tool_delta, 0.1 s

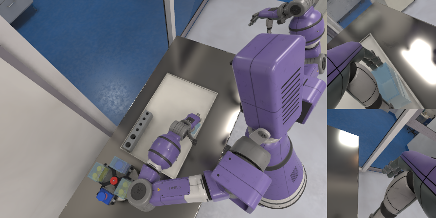R 410 747 748, 0 100 0, -56 0 83, 96, tips 15 -12 123, 21 106 124, 4 106 125, -12 107 122. L 58 969 318, 0 100 0, -59 0 -81, 86, tips 15 4 125, 23 -97 126, 7 -98 126, -10 -41 66. Base. Camera 1030, -10 91 41, 99 11 0

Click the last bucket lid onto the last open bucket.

R500500500t500500500m500500500r500500500 L499500501500500500499t500499500i500501500m500501500r500500500
